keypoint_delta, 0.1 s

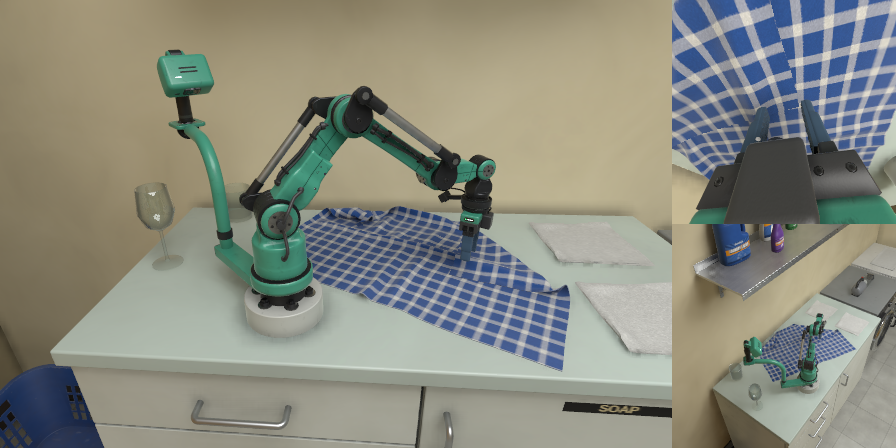R 270 424 731, 0 100 -1, -52 -1 -85, 37. Camera 484, -1 44 90, 100 2 0

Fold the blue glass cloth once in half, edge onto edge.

R498527494493500493507499502
